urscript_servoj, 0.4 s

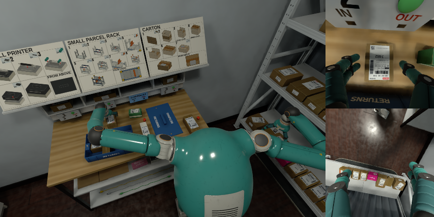R joints -42 64 66 130 -91 93 158, 199 -520 71, 0 0 -100, 87 50 0, 126, tips 0 -75 146, 12 74 147, -12 74 147. L joints 87 112 -84 89 -71 43 -83, 512 605 77, 44 4 -90, 18 -98 5, 89, tips 0 54 145, 12 -53 147, -12 -53 146. Torso joints 386. Base. Camera -365 265 1084, 67 -5 -74, -11 -99 -3
servoj([-0.7346, 1.1140, 1.1585, 2.2682, -1.5825, 1.6242, 2.7525]) # right
rq_move(0) # right
set_thumb([0.000, -0.075, 0.146]) # right
set_index([0.012, 0.074, 0.147]) # right
set_middle([-0.012, 0.074, 0.147]) # right
servoj([1.5204, 1.9467, -1.4630, 1.5478, -1.2351, 0.7459, -1.4547]) # left
rq_move(74) # left
set_thumb([0.000, 0.054, 0.145]) # left
set_index([0.012, -0.053, 0.147]) # left
set_middle([-0.012, -0.053, 0.146]) # left
set_torso([0.386])
set_base([0.000, 0.000, 0.0000])

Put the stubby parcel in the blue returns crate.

servoj([1.4953, 1.9258, -1.4772, 1.5389, -1.2295, 0.7049, -1.4632]) # left
rq_move(73) # left
